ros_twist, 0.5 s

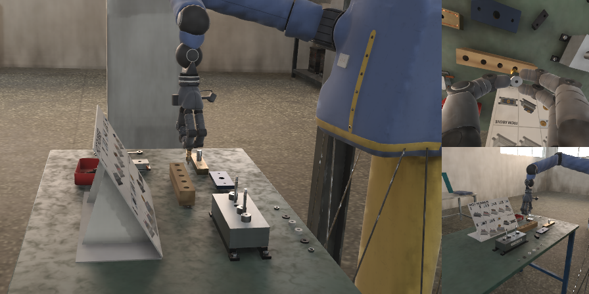R 657 -63 149, 0 11 -99, 0 99 11, 13, tips 0 -19 158, 15 16 161, -15 15 160. Base. Camera 1185 1355 604, -39 -88 -29, -92 39 5

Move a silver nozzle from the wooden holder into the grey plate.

twist: {linear: {x: -0.026, y: 0.200, z: 0.168}, angular: {x: 0.01, y: -0.01, z: 1.08}}
gripper: {position: 0.000}
thumb: {thumb_x: 0.000, thumb_y: 0.000, thumb_z: 0.000}
index: {index_x: 0.000, index_y: 0.000, index_z: 0.000}
middle: {middle_x: 0.000, middle_y: 0.000, middle_z: 0.000}
cmd_vel: {linear: {x: 0.000, y: 0.000}, angular: {z: 0.000}}
